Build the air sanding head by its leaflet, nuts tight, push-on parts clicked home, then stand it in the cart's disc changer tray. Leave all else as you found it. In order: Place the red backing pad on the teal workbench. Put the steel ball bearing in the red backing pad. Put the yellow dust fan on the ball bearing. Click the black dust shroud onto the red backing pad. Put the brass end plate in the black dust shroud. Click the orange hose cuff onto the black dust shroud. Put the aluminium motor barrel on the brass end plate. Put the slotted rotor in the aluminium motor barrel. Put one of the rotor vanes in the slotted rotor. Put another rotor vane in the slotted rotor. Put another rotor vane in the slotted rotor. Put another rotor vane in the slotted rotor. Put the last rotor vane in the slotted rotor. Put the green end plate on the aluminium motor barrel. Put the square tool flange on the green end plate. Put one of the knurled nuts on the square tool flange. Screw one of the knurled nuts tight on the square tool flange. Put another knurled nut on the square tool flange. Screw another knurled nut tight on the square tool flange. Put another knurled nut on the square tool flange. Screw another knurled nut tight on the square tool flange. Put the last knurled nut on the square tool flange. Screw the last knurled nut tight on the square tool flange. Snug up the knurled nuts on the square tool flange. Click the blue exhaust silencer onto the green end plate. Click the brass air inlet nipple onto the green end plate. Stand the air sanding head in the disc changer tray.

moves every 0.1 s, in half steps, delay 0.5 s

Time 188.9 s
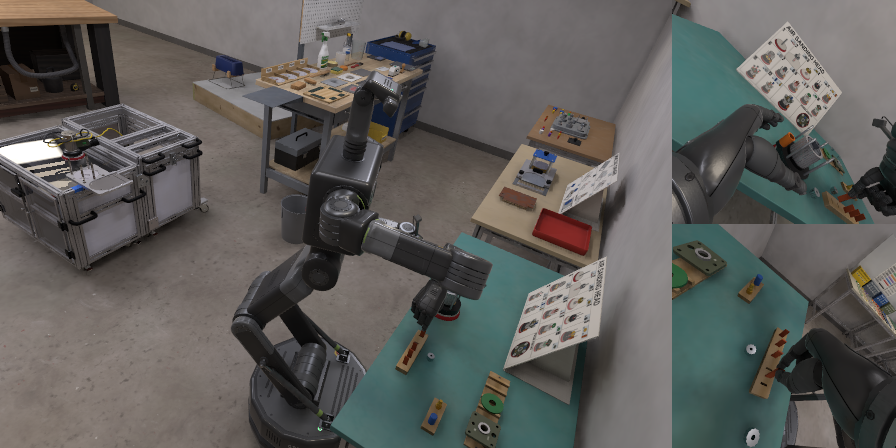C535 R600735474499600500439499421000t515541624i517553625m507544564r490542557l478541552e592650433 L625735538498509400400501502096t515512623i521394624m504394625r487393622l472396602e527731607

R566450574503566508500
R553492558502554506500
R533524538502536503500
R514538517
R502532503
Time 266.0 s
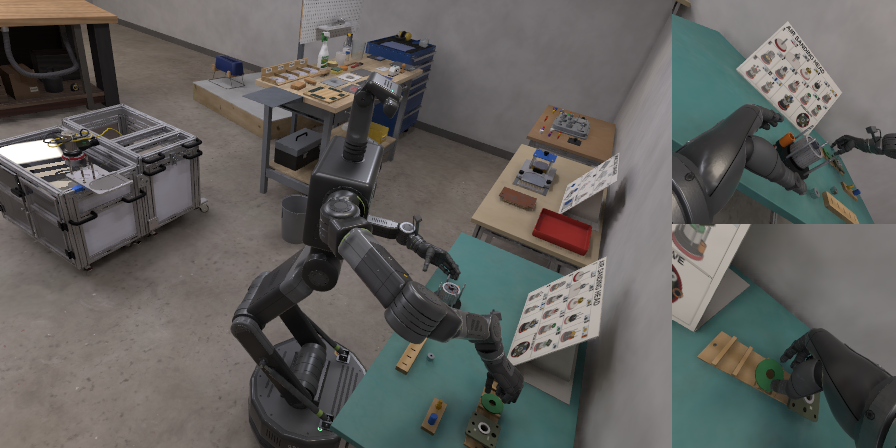C535 R641740422500600501586500448029t515518627i515579628m506546594r490540566l478539560e559653402 L625735538498509400400500502096t515512623i521394624m504394625r487393622l472396602e527731607

hold
hold
hold
hold
hold
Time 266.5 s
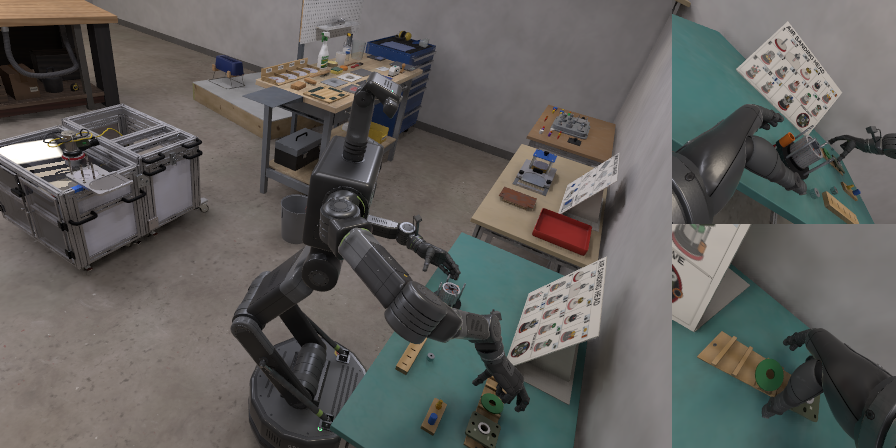C535 R641740422500600501586500448096t515489623i524605624m507606625r490540566l478539560e559653402 L625735538498509400400500502096t515512623i521394624m504394625r487393622l472396602e527731607

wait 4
R501512502t500505501i500496501m500498500
R503526501t500511501i500489501m500492500
R503536501t500508501i500487501m500487500
R504536499t500506500i500494500m500488500
R502530499t500505500i500496500m500495500
R500520500
R498510501t501513501i499492501m500495500r500500498l501501498
Rt500501500i500499500m500499500r500499500l501500500
Ri500502500r500500501
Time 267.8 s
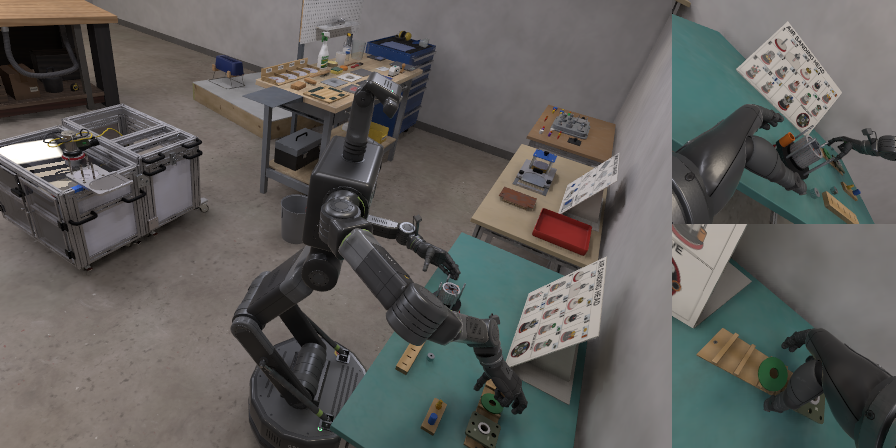C535 R641745422500600501586500448084t515497624i524595625m507598625r490540566l478539560e561655402 L625735538498509400400500502096t515512623i521394624m504394625r487393622l472396602e527731607

Rr500500501l500500501
hold
hold
Rt500505500i500496500m500495500
hold
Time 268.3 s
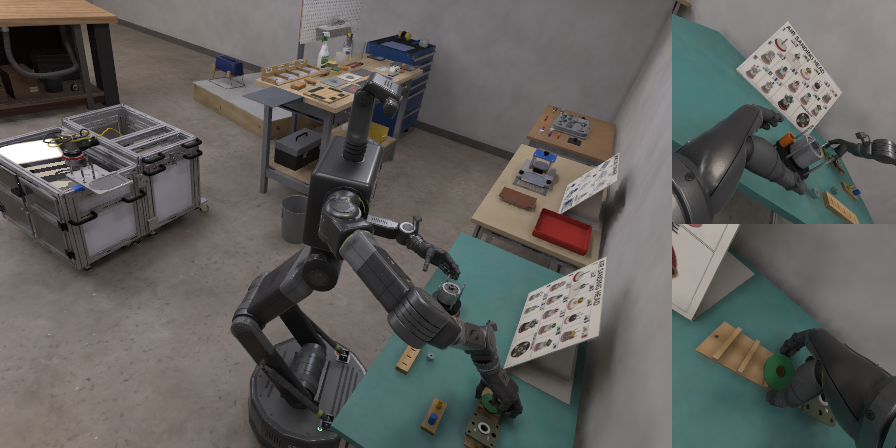C535 R641750422500600501586500448067t515508625i523588626m507590625r490540565l479539558e562658403 L625735538498509400400500502096t515512623i521394624m504394625r487393622l472396602e527731607

Rt500505500i500496500m500495500
Rt500504500i500496500m500495500
Rt500504500i500496500m500495500
Rt500504500i500496500m500495500
Rt500504500i500496500m500495500
Rt500499500i500496500m500495500
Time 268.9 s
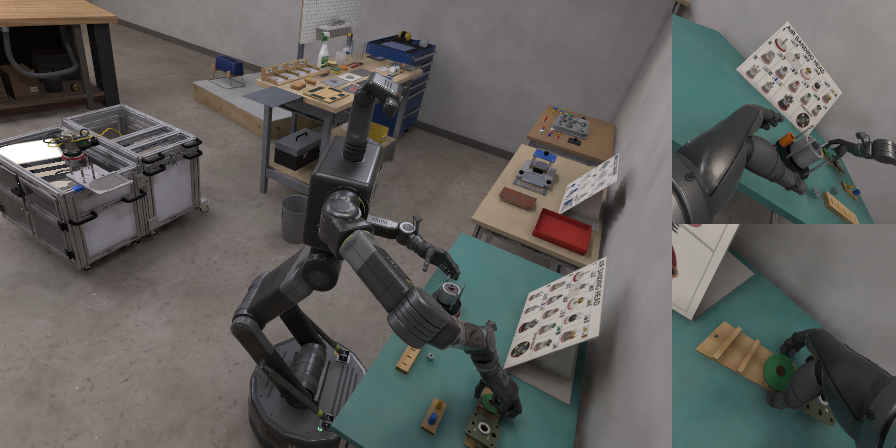C535 R641750422500600501586500448067t515506624i524588626m507588625r490540566l479539559e562658403 L625735538498509400400500502096t515512623i521394624m504394625r487393622l472396602e527731607

Ri500495500m500501500
Rt500503500i500499500m500499500
Rt500510499i500498499m500497499r500500498l500500499
Rt501515499i499495499m500493499r500500497l501500497
Ri499493499m500492498r500500497
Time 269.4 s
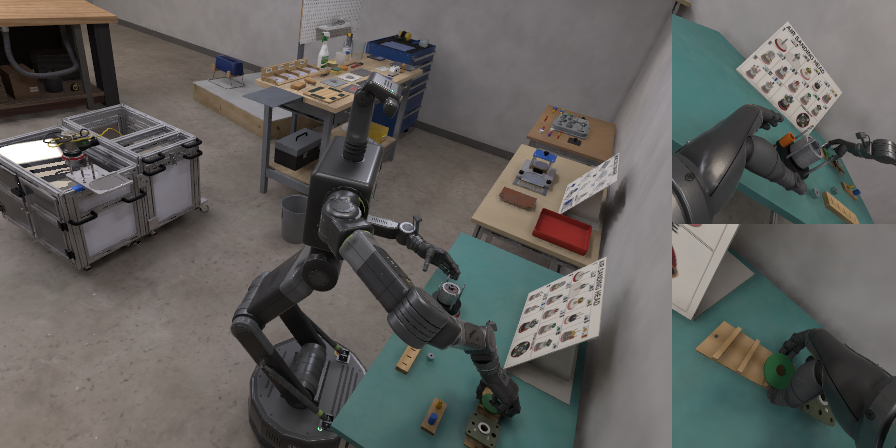C535 R641750422500600501586500448056t515511624i524583626m507581625r490540566l479539559e562658403 L625735538498509400400500502096t515512623i521394624m504394625r487393622l472396602e527731607

Rt501514498i499491499m500491498r500500497l501501497
Rr500500497
Rr500500497l500500498
Rt500514499r500500497l500500498
R499492503
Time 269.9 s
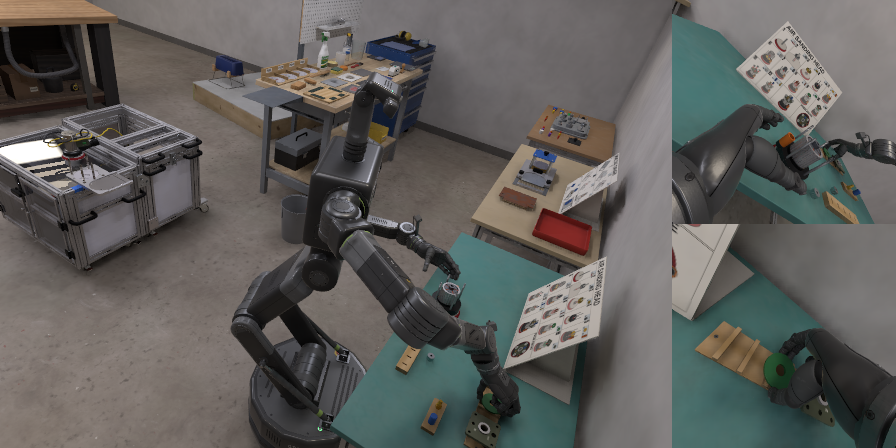C535 R641750421500600500585500448054t515513624i524581625m507581625r490540565l479539558e562658403 L625735538498509400400500502096t515512623i521394624m504394625r487393622l472396602e527731607

R499482503r500501497l500501498
R499470503
R499460503
R499464503t500515498r500501499l500501499
hold
hold
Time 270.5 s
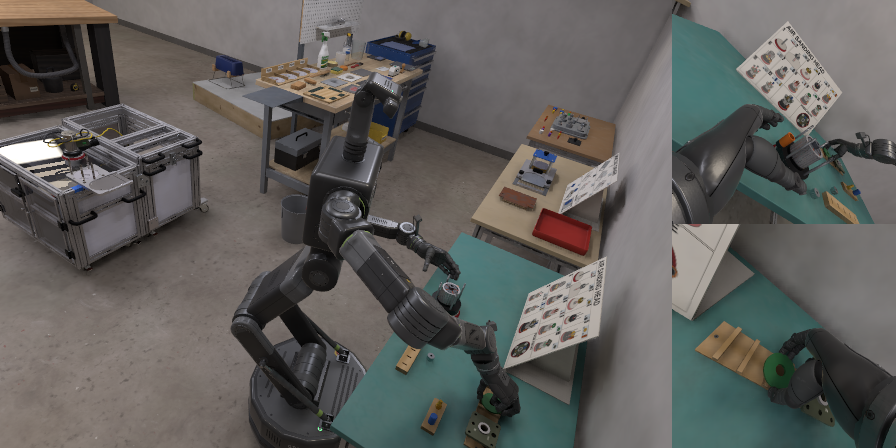C535 R641750422500600500586500448053t515513624i524581625m507580625r490540559l479540554e562658403 L625735538498509400400500502096t515512623i521394624m504394625r487393622l472396602e527731607

Rr499501499l500500499
R501498502
hold
hold
hold
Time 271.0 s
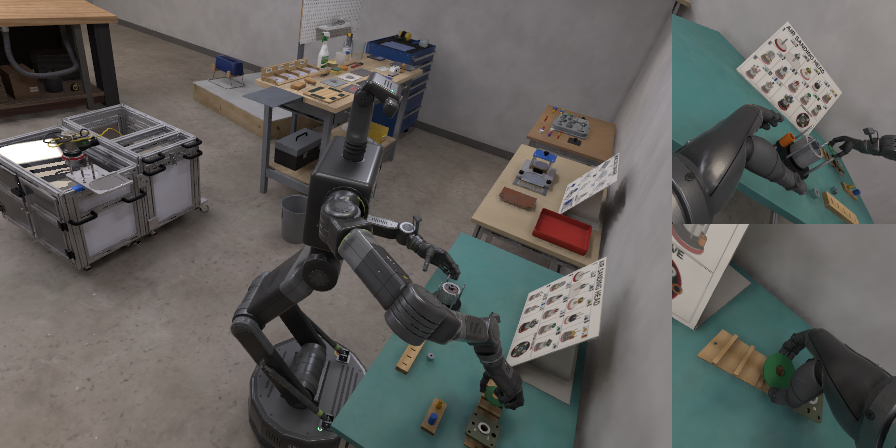C535 R641743422500600500586500448053t515512624i524580625m507580625r490541557l478541552e560654402 L625735538498509400400500502096t515512623i521394624m504394625r487393622l472396602e527731607

hold
R499486513
R497472531497502499500
R491464567497506499500
R485464601500508500500e536482521
R481462620500508500500
R482460625500510500500
R483462626501510502500
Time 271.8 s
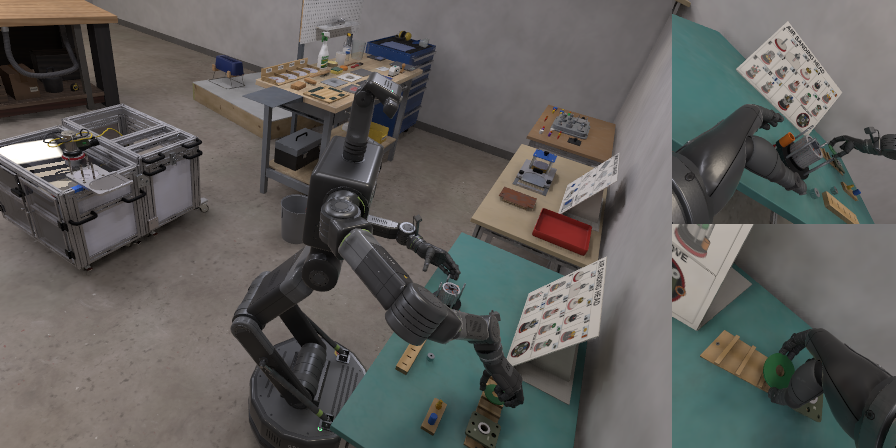C535 R641741423500600500585500448053t515512624i524580625m507580625r490542556l478541551e560654402 L625735538498509400400500502096t515512623i521394624m504394625r487393622l472396602e527731607

R483462631501510502500
R482464632499510503500
R480464633498510501500
R481462635500510500500e576486596
R483462631500510500500
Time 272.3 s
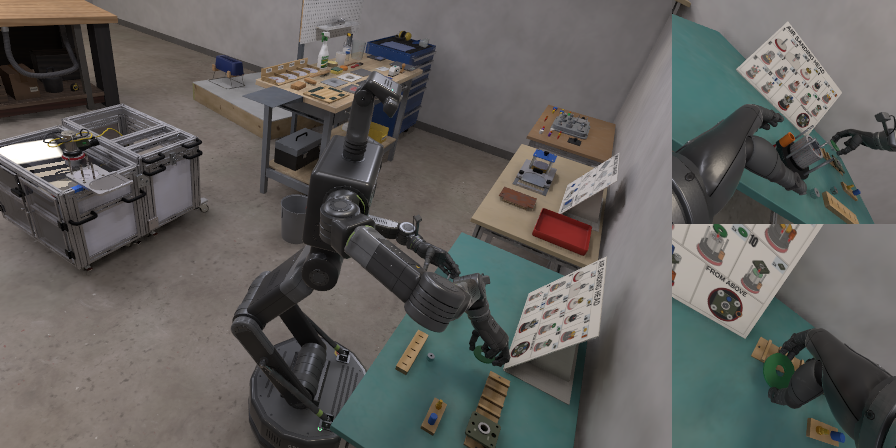C535 R636731451501600500581499441053t515512624i524580625m507580625r490542556l478541551e569650408 L625735538498509400400500502096t515512623i521394624m504394625r487393622l472396602e527731607

R484466628501508502500
R481476620501508502500
R484506596500508500500
R489534571500506500500
R493546536
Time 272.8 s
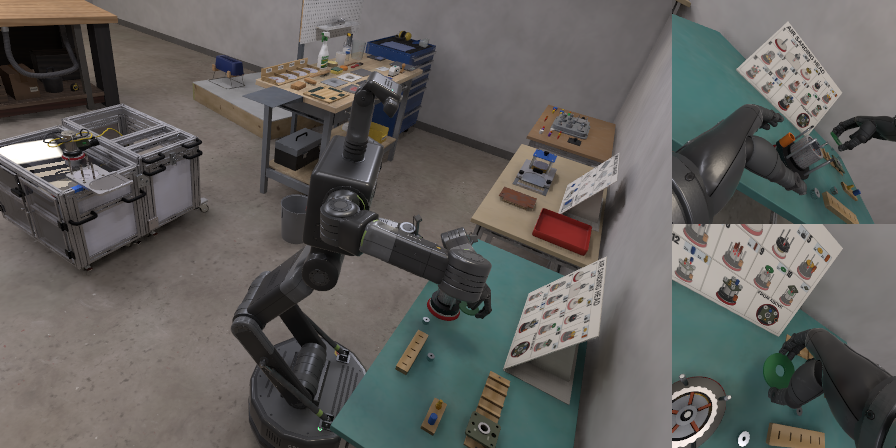C535 R631722486501600500575499434053t515512624i524580625m507579625r490542556l478541551e590648429 L625735538498509400400500502096t515512623i521394624m504394625r487393622l472396602e527731607

R500540510
R501522497
hold
R499500498
hold
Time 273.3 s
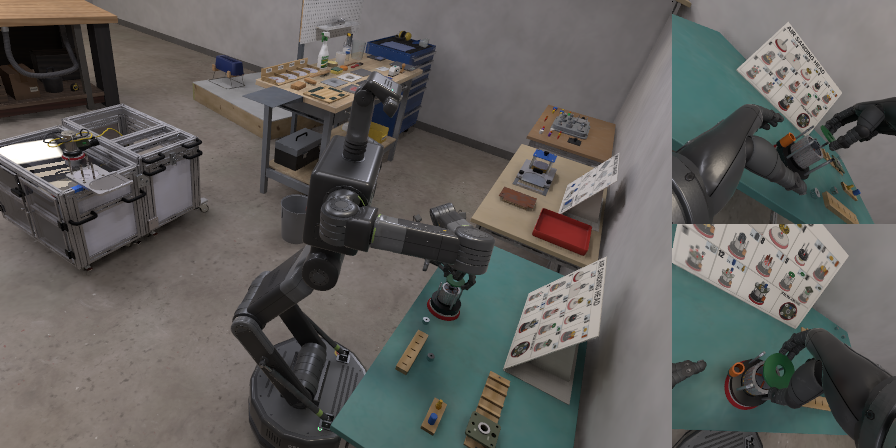C535 R627723512500600499570499429053t515512624i524580625m507579625r490542556l478541551e602651455 L625735538498509400400500502096t515512623i521394624m504394625r487393622l472396602e527731607

hold
Rt502515498r500501499
R499498496
R498498494
hold
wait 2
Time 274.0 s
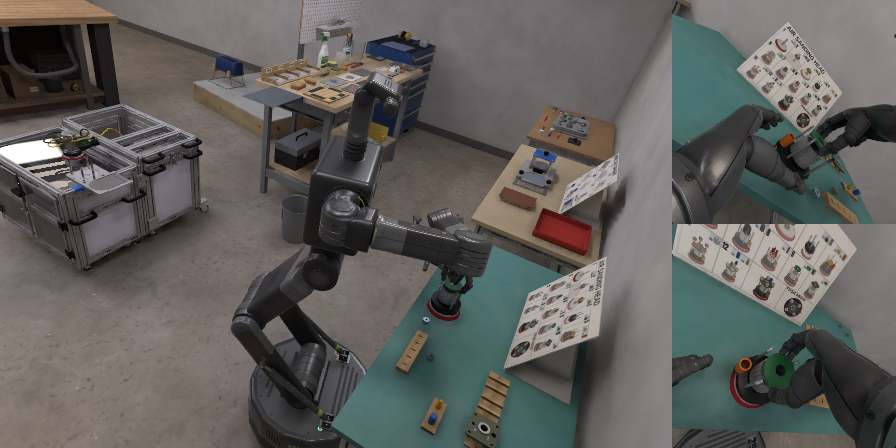C535 R628727513500600499571500429053t515512624i524580625m507579625r490542556l478541551e602654457 L625735538498509400400500502096t515512623i521394624m504394625r487393622l472396602e527731607

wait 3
R499500498
R497502499
R497504499
R499504498t500515498i500493500
R499506498
R499508498
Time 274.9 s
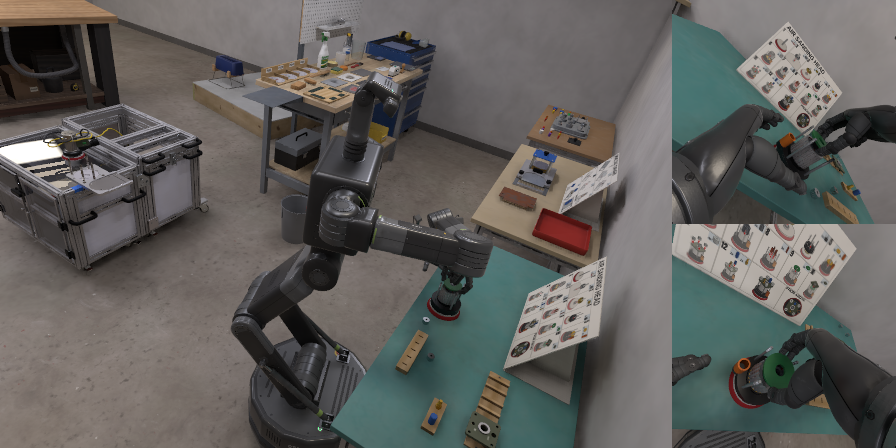C535 R627727512500600500571500429053t516512624i524580625m507579625r490543556l478541551e602654456 L625735538498509400400500502096t515512623i521394624m504394625r487393622l472396602e527731607

hold
hold
hold
hold
hold
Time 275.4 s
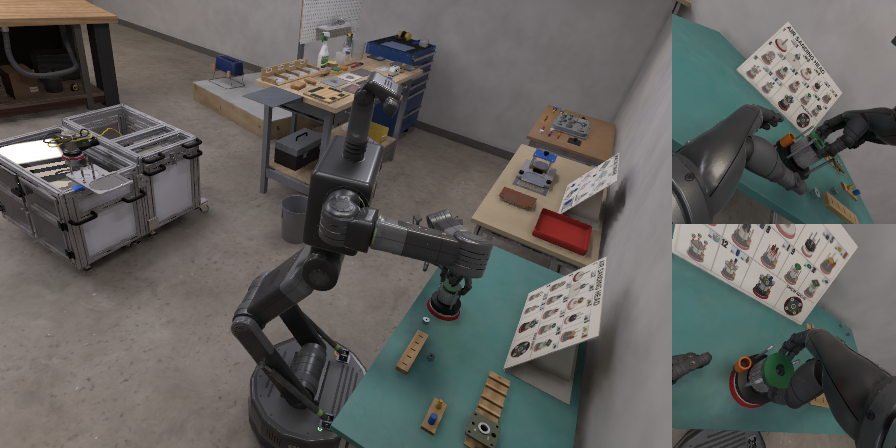C535 R627728512500600500571500429053t515513624i524580625m507579625r490543556l478541551e602655457 L625735538498509400400500502096t515512623i521394624m504394625r487393622l472396602e527731607

hold
R499506498
R499512498
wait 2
R498502497
hold
Rt500511499i499494499m500494499
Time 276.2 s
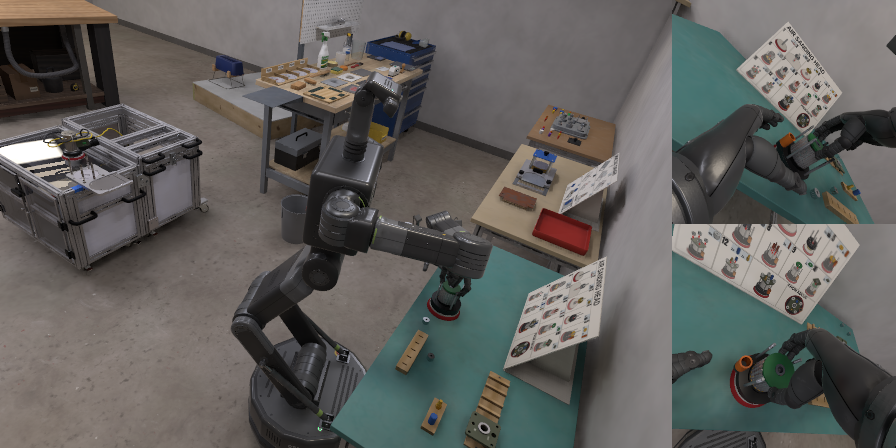C535 R627730512500600499571500429052t515513624i525580625m507579625r490543556l478541551e602656457 L625735538498509400400500502096t515512623i521394624m504394625r487393622l472396602e527731607

Rt500504500i500498500m500498500
Rt500499500i500501500m500501500
Rt500499500i500502500m500501500
Rt500499500i500502500m500502500
Rt500498500i500502500m500502500
Rt500495500i500505500m500506500r500499501l500499501
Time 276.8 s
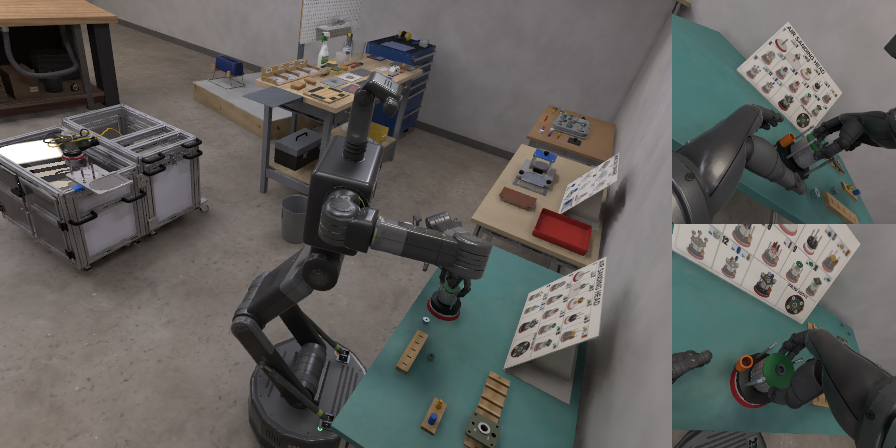C535 R627730512500600500571499429052t515513624i525580625m507579625r490543556l478541551e602656457 L625735538498509400400500502096t515512623i521394624m504394625r487393622l472396602e527731607

Rt500492500i499507500m500508500r500499502
Rt500494500r500498506l500499504
Rt500497500r500499504l501499504
Rl501499506
Rr500498503l501500503
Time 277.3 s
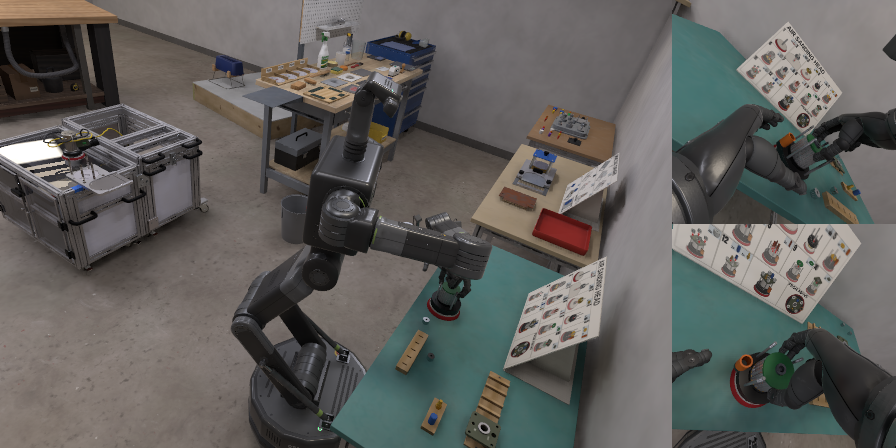C535 R627731512500600500571500429058t515510624i525583625m507582625r490543556l478541551e602656457 L625735538498509400400500502096t515512623i521394624m504394625r487393622l472396602e527731607

Rr500498504l500500503
hold
Rr500500502
Rr500501501l501500501
Rr500501501
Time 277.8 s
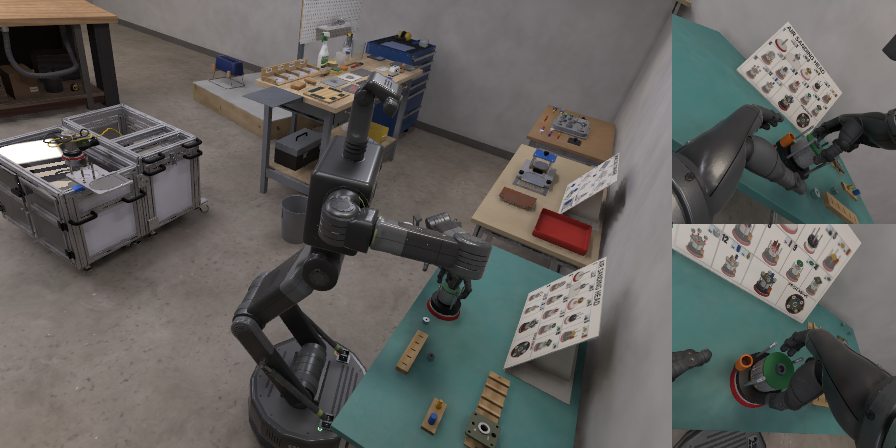C535 R627731512500600500571500429072t515503624i524590625m507590625r490541561l478540556e602656457 L625735538498509400400500502096t515512623i521394624m504394625r487393622l472396602e527731607

R502496499t500498500i500502500m500503500r500501501
R499480498t500493500i500508500m500508500
R499458496t500491500i500510500m500510500
R499432488500502500500
R502422474500508500500
R503452434500522500500
R504492393500536500500e474482428
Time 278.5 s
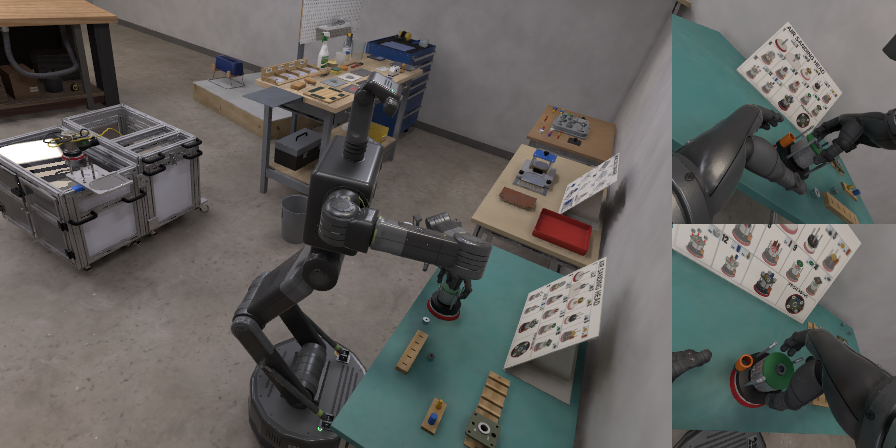C535 R627731512500600500571500429073t515502624i524591625m507591625r490540566l479540559e602656457 L625735538498509400400500502096t515512623i521394624m504394625r487393622l472396602e527731607

R502518372500544500500e469462431
R500524371500546500500e467466435
R500528374500544500500e464494430
R500528374500544500500
R501528375500544500500
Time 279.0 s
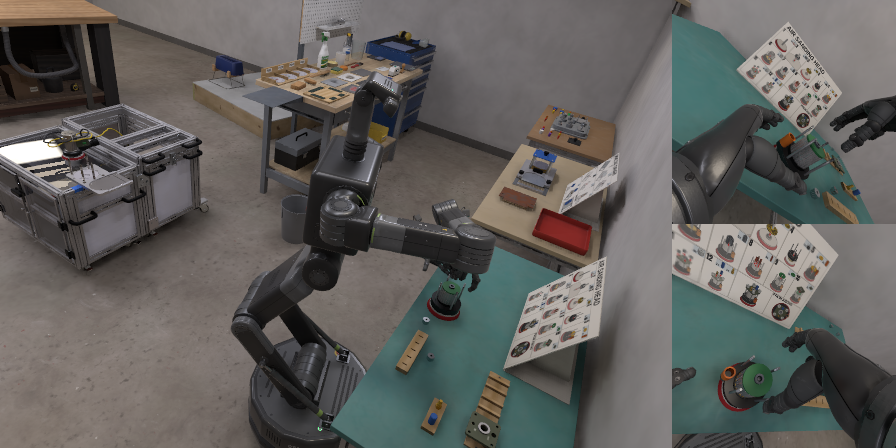C535 R627716506500600499565499424092t515493624i524601625m507600625r490540566l479540559e600648450 L625735538498509400400500502096t515512623i521394624m504394625r487393622l472396602e527731607

R500528371500544500500
R499528372500544500500
R500526374498544501500
R501524375498544501500
R503526374500544500500
